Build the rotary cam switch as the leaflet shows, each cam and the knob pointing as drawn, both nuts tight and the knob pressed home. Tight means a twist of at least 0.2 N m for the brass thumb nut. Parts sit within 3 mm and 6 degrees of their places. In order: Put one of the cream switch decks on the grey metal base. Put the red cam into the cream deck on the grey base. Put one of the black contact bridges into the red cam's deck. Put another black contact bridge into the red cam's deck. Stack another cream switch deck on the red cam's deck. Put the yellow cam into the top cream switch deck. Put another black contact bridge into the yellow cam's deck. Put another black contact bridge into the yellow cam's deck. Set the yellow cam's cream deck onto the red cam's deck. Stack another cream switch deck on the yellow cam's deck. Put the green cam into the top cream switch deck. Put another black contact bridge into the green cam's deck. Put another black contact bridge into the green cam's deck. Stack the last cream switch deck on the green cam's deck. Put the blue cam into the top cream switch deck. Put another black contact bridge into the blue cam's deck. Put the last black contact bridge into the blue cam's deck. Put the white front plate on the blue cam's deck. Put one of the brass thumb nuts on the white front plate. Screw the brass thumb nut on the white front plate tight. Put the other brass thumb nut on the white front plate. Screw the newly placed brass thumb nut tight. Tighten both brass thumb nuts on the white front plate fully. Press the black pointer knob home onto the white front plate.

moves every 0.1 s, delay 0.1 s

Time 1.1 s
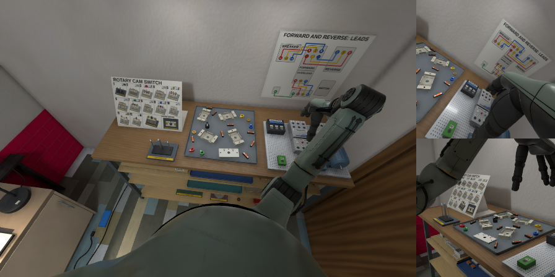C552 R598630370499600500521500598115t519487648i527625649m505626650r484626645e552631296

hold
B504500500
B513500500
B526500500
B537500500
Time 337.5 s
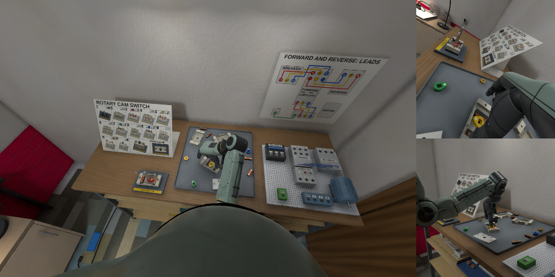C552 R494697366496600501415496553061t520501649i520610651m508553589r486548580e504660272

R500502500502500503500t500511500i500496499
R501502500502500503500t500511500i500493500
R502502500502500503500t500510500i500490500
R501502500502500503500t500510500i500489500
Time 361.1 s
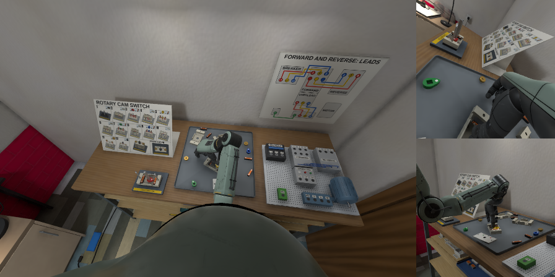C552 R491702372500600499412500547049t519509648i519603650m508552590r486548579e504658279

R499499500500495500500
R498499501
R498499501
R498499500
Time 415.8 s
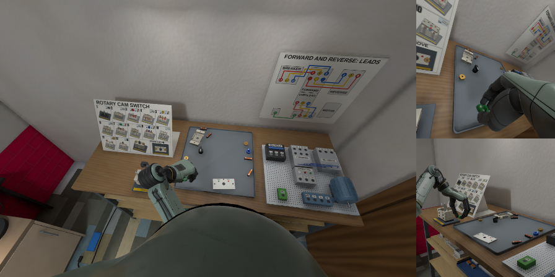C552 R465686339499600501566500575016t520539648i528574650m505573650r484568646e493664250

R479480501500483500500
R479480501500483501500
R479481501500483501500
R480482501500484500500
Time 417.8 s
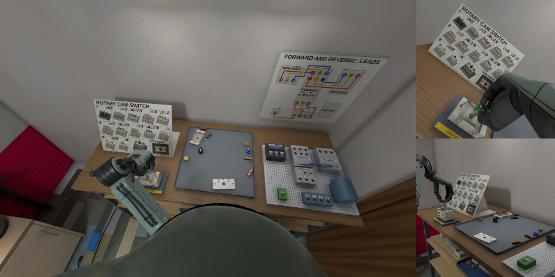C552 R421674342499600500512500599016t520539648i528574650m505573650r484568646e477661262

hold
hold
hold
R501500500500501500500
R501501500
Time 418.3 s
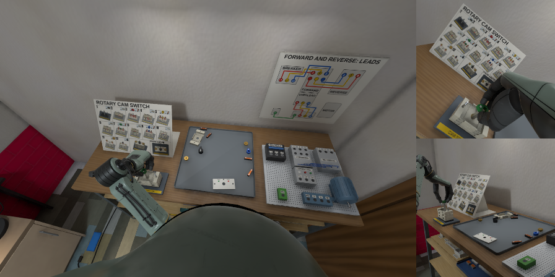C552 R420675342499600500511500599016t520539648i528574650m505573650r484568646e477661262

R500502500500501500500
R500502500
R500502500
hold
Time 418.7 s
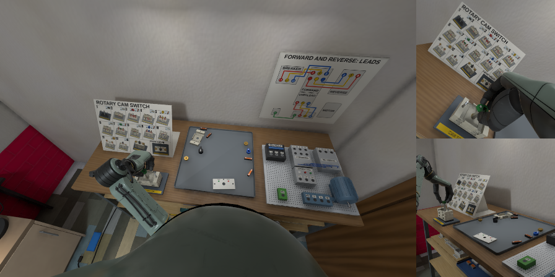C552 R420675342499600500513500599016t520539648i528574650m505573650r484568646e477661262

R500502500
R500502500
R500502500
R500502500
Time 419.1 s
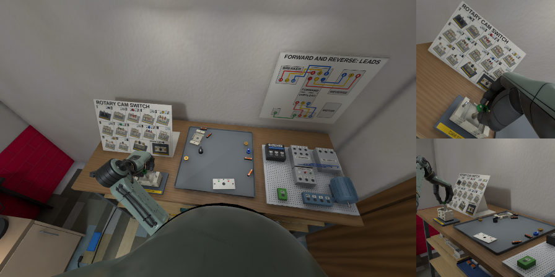C552 R420676342499600500513500599016t520539648i528574650m505573650r484568646e477661262

R500503500
R500503500
hold
hold
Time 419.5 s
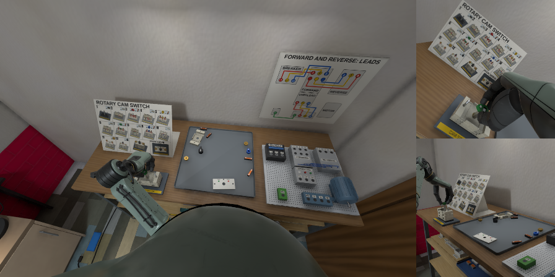C552 R420678342499600500513500599016t520539648i528574650m505573650r484568646e477661261

hold
R501503500t502510498i499492498m501496499
R501506499i499492497
R500509499t502511497
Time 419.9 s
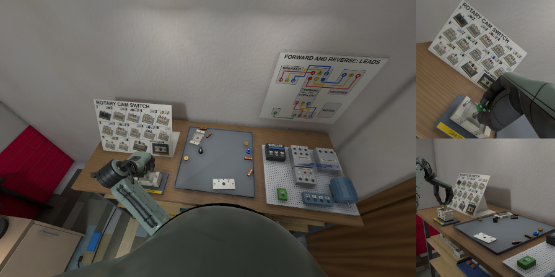C552 R421678342499600500513500599016t520539648i527574650m505573650r484568646e478661261

R500510499t501510498
R500510500t501508498i500494499
R500510500
R500508500m500497499
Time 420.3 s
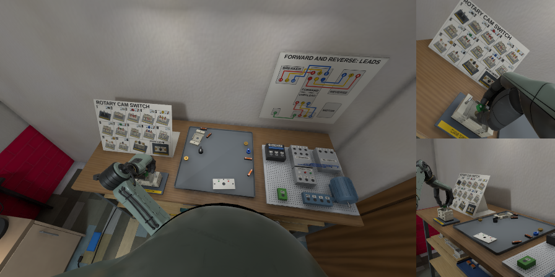C552 R420682342499600500513500599016t520538649i527573650m505573650r484568646e479661260

R500506500t501505499i500496499m500498499
Rt500502500i500499500m500499500
Rt500499500i500501500m500501500
Rr500501500
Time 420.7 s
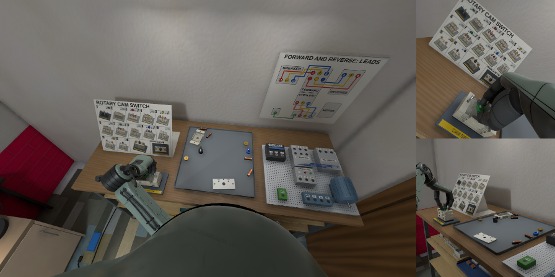C552 R420685342499600500513500599017t520537649i528574650m505573650r484568646e480662259

Rt500499500i500501500m500501500r500502500
Ri500501500m500501500
Rt500497500i500503500m500503500r500504500
Rt500496499i500505499m500506499r500507500
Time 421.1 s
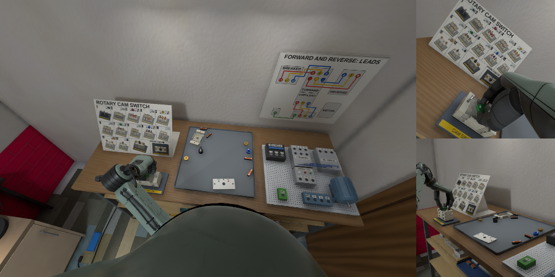C552 R420685342499600500513500599020t520536649i528576651m505575650r484570646e480662259

Rm500505500r500509500
Ri500502500r500507500
hold
Rt499500500
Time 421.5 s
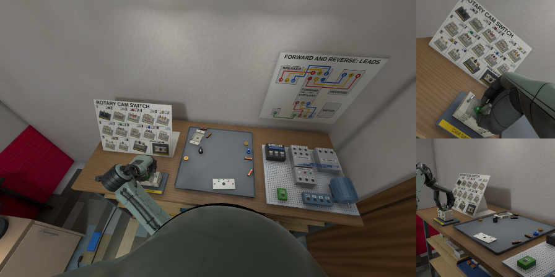C552 R421685342499600500513500599029t520532648i528580650m505580650r484579646e480662259

hold
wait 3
R500495500
R501489500
R503483500
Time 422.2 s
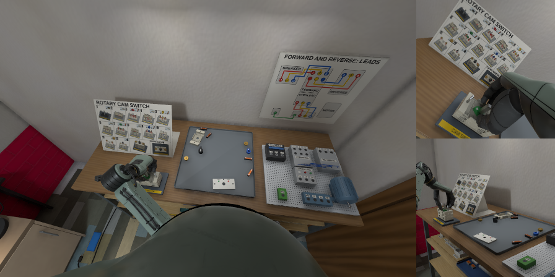C552 R421683342499600500513500599029t519532648i528580650m505580650r484580646e480662259

R505480500m500499500
R508481502500498500500
R513484505500497500500t500501501i500498500m500498500r500499500
R522489510500494500500t500502500m500499499
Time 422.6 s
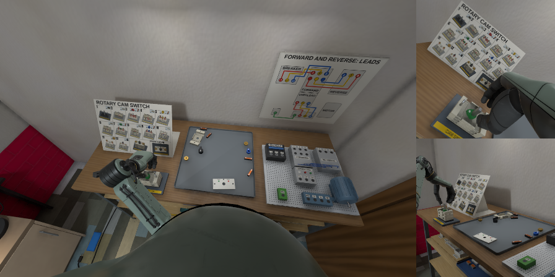C552 R424675343498600500510500599028t519532649i528579650m505579650r484580646e479661261

R531493515500491500500t501505499i500496499m500498499r500497500
R537496520500490500500t500503500i500498500m500498500
R539499524500489500500t500502499i500498499m500499500r500497500
R535504529500487500500t500504499i500497499m500499500
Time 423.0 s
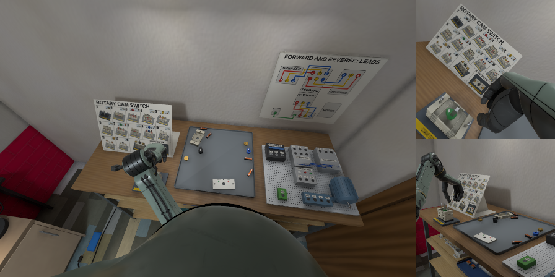C552 R437673350498600500497500600022t520536648i528576650m505577650r484577646e484662261

R531508534500487500500t500501500i500498500m500498500r500498500
R530510536501487499500t500499500i500501500m500500501
R531511537501487499500t500501500i499500500m500499500r500498500
R531511537501488500500t500500501i500499501m500498500
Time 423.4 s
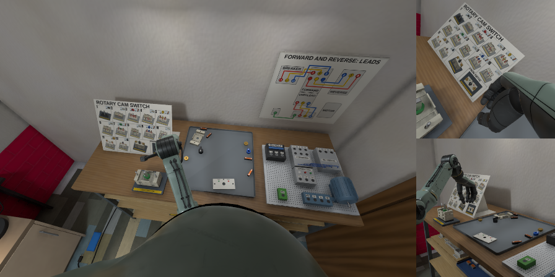C552 R452676365499600499476501597020t520537648i527575649m505576650r484575646e489662265

R531510538501488500500t500502501i500497501m500495500r500497500
R531510538501487500500t500502501m500496500
R531511537500487500500t500503499i500498499m500499499r500497500
R531511537500487500500t500507498i500496498m500498499
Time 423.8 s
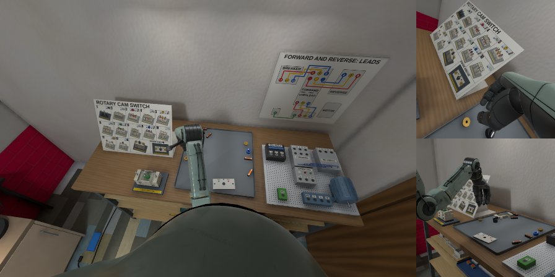C552 R465681381499600499458501591014t520539649i527572650m505572650r484572646e492659276

R531511537501487500500t500503500i500497500m500497500r500498500
R531510537501488500500t500500501i500500501m500500501
R531510536501488500500t500501500i500499500m500501500r500498500
R529509535501488500500t500500501i500499500m500498500
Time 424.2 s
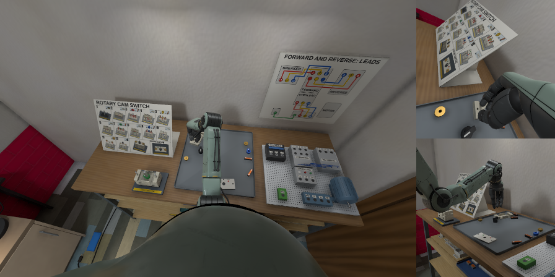C552 R481686400499600498438501579009t520542649i527570650m505571650r484570646e500650296

R526509531501489500500t500501500m500499500
R520509525501492500500t500504499i500497500m500498500
R515510519500494500500t500502500i500499500m500498500
R512512515500495500500t500503499m500499499
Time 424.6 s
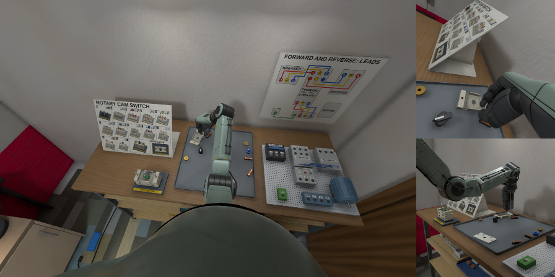C552 R489690410499600498429500570005t520545648i527568650m505569650r484569646e504643306

R510513513501496500500t500499501m500499500
R509515511
R508516510501498499500
R506513508501498499500
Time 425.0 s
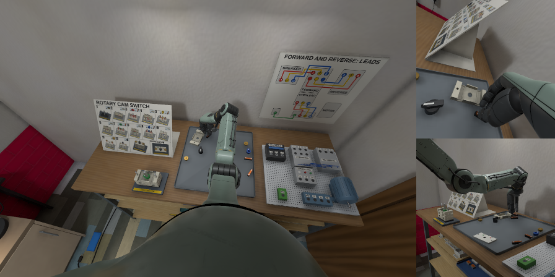C552 R494697416499600498425500566005t520545649i527568650m505568650r484569646e508636314

R505508506501498500500
R502505503
hold
hold
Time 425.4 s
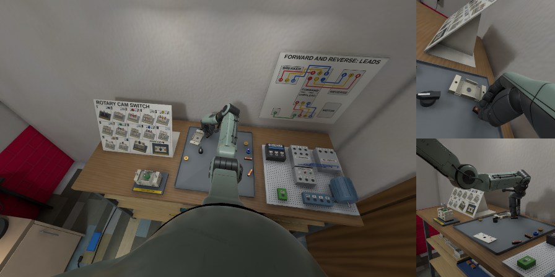C552 R496700418499600499424500564005t520544649i527568650m505568650r484569646e509632318

hold
R500502499
R500504500
R500505500499501500500
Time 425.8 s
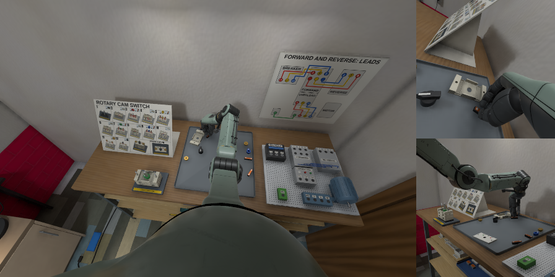C552 R496701418499600499424500564005t520544649i527568650m505568650r484569646e509632318

R500505500
R500504500
R500503500
R500502500
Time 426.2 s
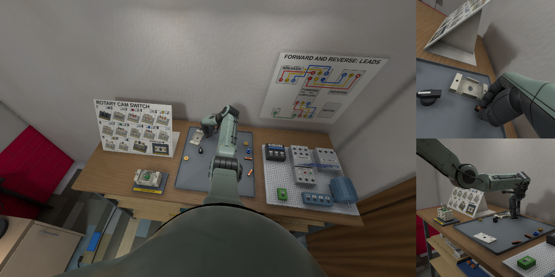C552 R496703418499600498424501565005t520544649i527568650m505568650r484569646e509632318

hold
R500501500
hold
R501500498m500499500
R503500497t500500499
R504501495
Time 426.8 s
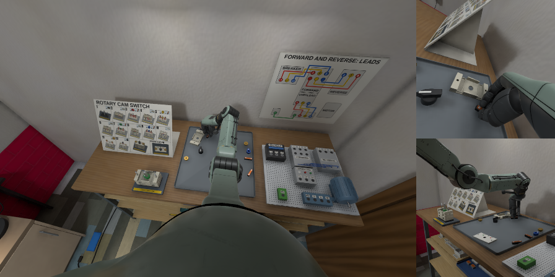C552 R496703418499600498424501565005t520544649i527568650m505568650r484569646e509632318

R505501494i500499500
R506501494
R506500494t500502500r500497500
R504500495t500505499i500497499m500498499r500494500
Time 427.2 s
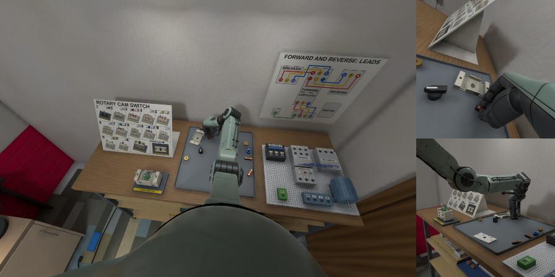C552 R498703415499600499424500565005t520544648i527568650m505568650r484568646e510635315

R503500497
R501500498t500505499i500496499
Rt500503499
R500501500
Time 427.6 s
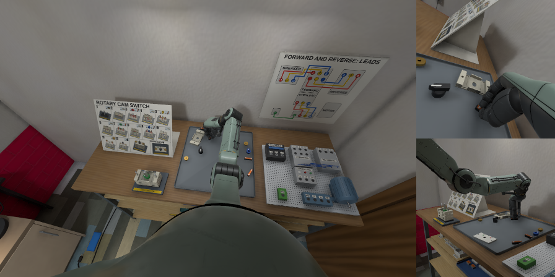C552 R499703414499600498424500565001t520547648i527567650m505567649r484563646e510636314

Rt500501499i500498499m500499500r500499500
Rt500501500i500499499
R500500500t500501500i500499500
Rt500501500i500500501m500501500r500501500
R500500500t500499500i500501500r500502500
Rm500502500
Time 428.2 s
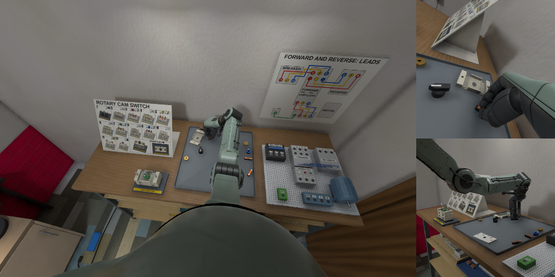C552 R499703414499600498424501565002t520546648i528568651m505567650r484562646e510636314

Rt500498500i500502500m500502500r500502500
Rt500497500i500503500m500503500r500503500
hold
Ri500502500r500503500
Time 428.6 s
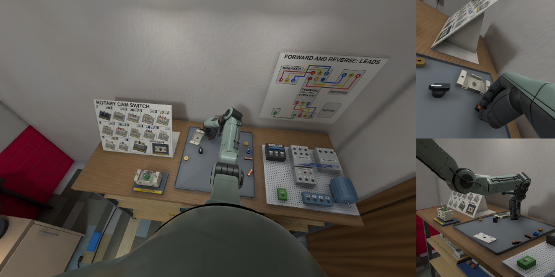C552 R499703414499600498424501565008t519543648i528570650m505570649r484566646e510636314

Rt500498500m500501500r500505500
Rr500506500
R500498500t500498501
R500497500
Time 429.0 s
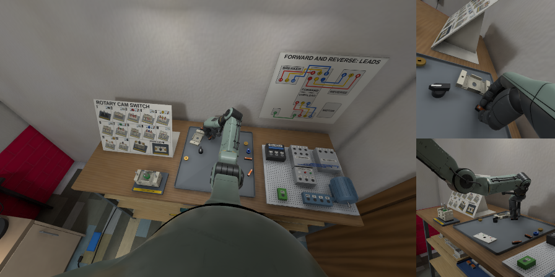C552 R499703414499600498424501565011t519542648i528571650m505571649r484571646e510636314

R501494498
R503491497
R505490496
R506490494
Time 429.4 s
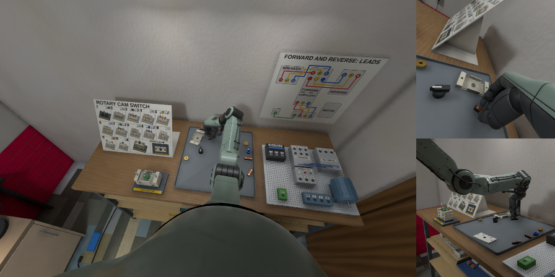C552 R500699413499600499424501565012t519540649i528571650m505571650r484572646e511637312

R508492490500499500500
R512495487t500501500r500499500
R517498481500499500500
R521499476i500499500m500499500
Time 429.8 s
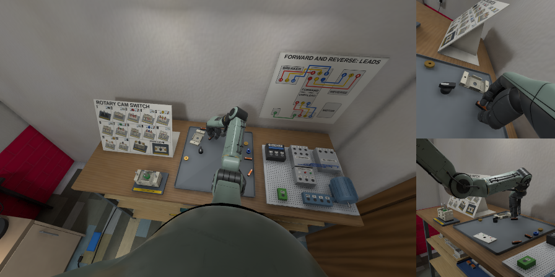C552 R505697408500600499423500564011t519541649i528571650m505571650r484572646e512640309

R525500470500499500500
R528500467499498500500t500501500r500499500
R529501465499498500500
R530501466499498500500t500502500i500499500m500499500r500498500
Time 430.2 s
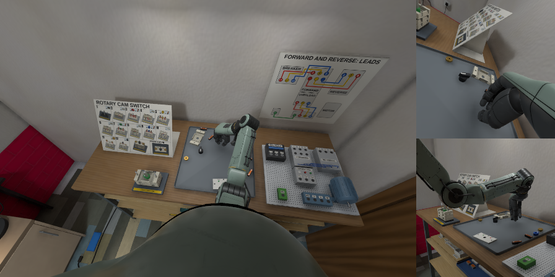C552 R517696393500600500422500563009t519542649i528570650m505570649r484571646e516648296

R531501465499498500500t500501500
R531500466499498500500t500501500i500498500
R530501465499498500500m500499500
R529501465499498500500t500501500r500499500
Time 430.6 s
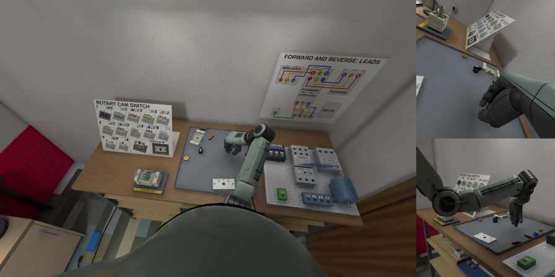C552 R529696380499600500420500561007t519543649i528569650m505570649r484570646e519651289

R528501467499498500500
R526500470t500501500i500499500
R522501474499499500500m500499501
R518502478
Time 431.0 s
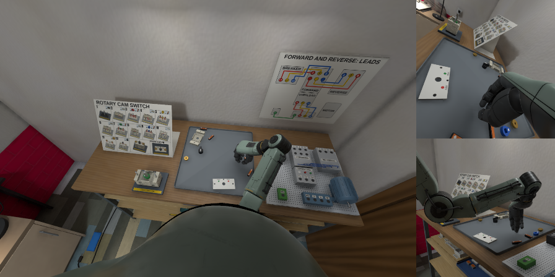C552 R542697364499600500419499559005t519544649i528568650m505569650r484569646e522655280

R514503483499499500500m500499500
R512504487
R511505488
R510506488
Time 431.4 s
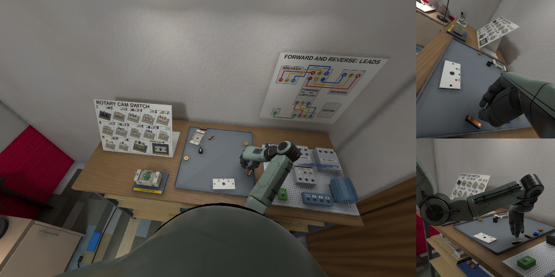C552 R547698357499600499419499558004t519544649i528567650m505568650r484569646e523656276

R508505490
R506503493
R503502496
hold
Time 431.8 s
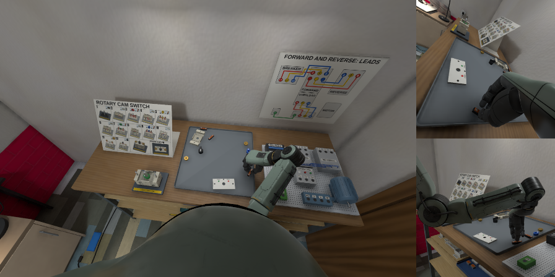C552 R550700354499600499419500558004t519544649i528567650m505568650r484569646e524656275

hold
hold
R500502500499499499500
R501504501
R500505501
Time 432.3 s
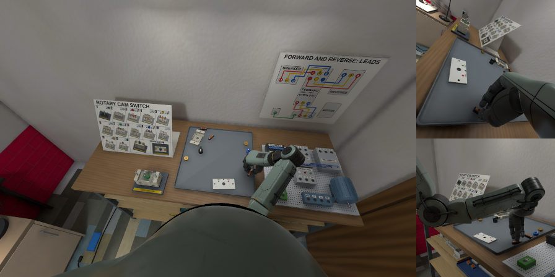C552 R550701354500600498418501557004t519544649i528567650m505568650r484569646e524656276

R500504500
R500504499
R500503500
R500502500
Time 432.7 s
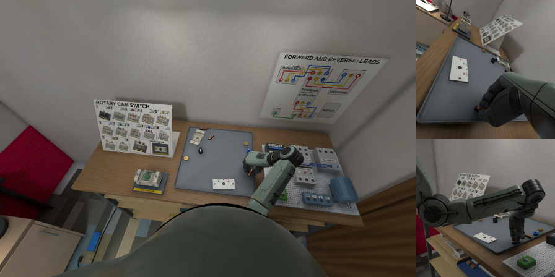C552 R550703354500600498418501557004t519544649i528567650m505568650r484569646e524656275

R500501500
hold
hold
R498500500
R495500501
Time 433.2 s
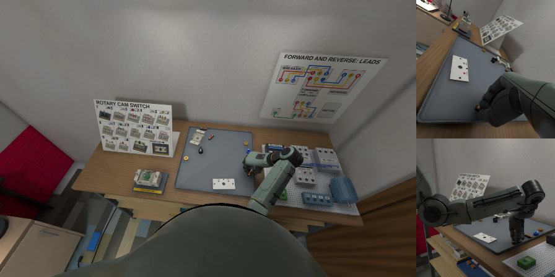C552 R550703354500600498418501557005t519544649i528567650m505568650r484569646e523656275

R492500501t500501499
R491500501
R490500501
R489500502
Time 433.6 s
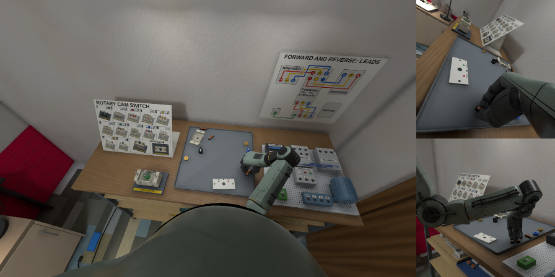C552 R547703354500600498418501557004t519544648i528567650m505568650r484569646e522657274

R489500501t500501500
R490500501
R490500501
R491500501
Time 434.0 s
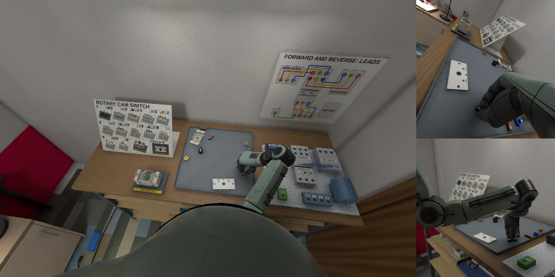C552 R542703355500600498418501557004t519544648i528567650m505568650r484569646e520657273

R493500501
R495500501
R497500501
hold
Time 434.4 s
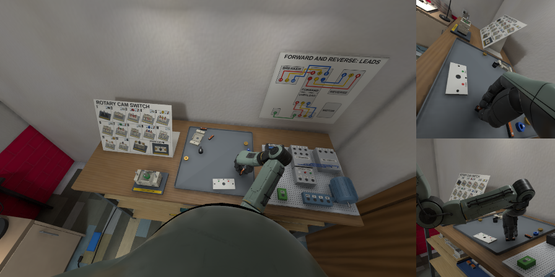C552 R539703355500600498418501557004t519544648i528567650m505568650r484569646e518658273

hold
hold
Rt500497500i500504500m500504500r500503500
R500499500t500498500i500502500m500502500r500502500
R500498500t500495500i500505500m500505500r500505500
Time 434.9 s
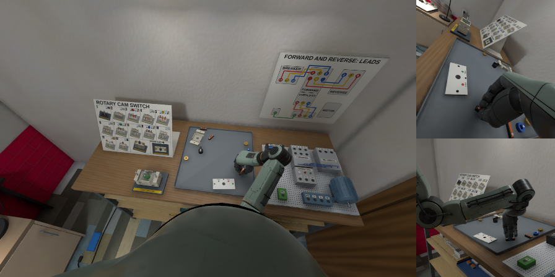C552 R539703355500600498418501557005t519544648i528568650m505568650r484569646e518658273

R500496500t500498500i500501500m500501500r500501500
R501495501t500495500i500504500m500504500r500504500
R502493502t500499500i500501500m500501500r500501500
R503492505500501500500t500496500i500505500m500505500r500505500
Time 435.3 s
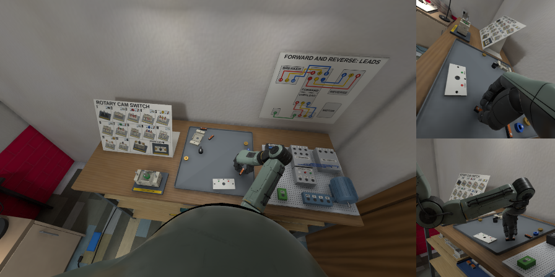C552 R539701356500600498418501557013t519540648i528572650m505572650r484573646e518658273

R504493508500502500500t500499500i500502500m500501500r500501500
R505495509500502500500t500495500i500505500m500504500r500504500
R504496508t500498500i500501500m500501500r500501500
R503498506501501500500t500495500i500504500m500505500r500505500
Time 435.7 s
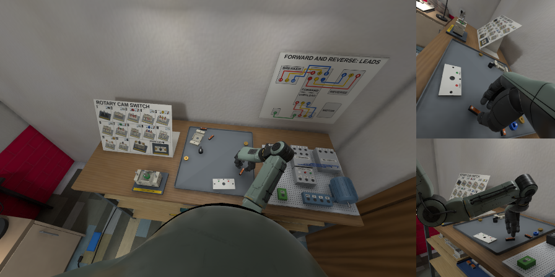C552 R541698359500600498419501559022t519536648i528577650m505576650r484577646e520656276

R503499504t501494500i500506500m500507500r500507500
R502500502500501500500t501490500i500510500m500510500r500510500
Rt500489500i500511500m500511500r500511500
Rt500489500i500511500m500511500r500511500
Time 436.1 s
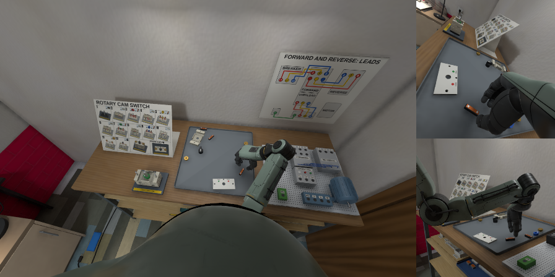C552 R543698361500600499420500560034t520530648i528583650m505583650r484584646e521656277

Rt500490500i500509500m500509500r500509500
Rt500494500
hold
Rt500496501i499505501m500495498r500499499
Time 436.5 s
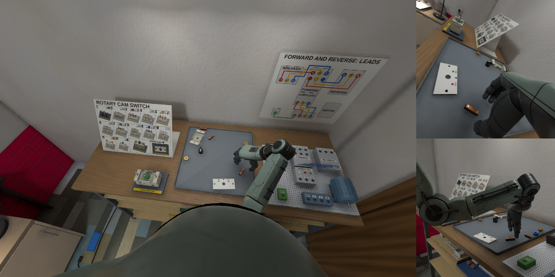C552 R542698361500600499420501560058t519518648i528595650m505595650r484596646e521656277

Rt500487502i496515502m501475486r500483493
Rt500478500i494522500m502461463r501459472
Rt500475498i493520498m502465453r502456450
Ri495515496m502482460r503472448
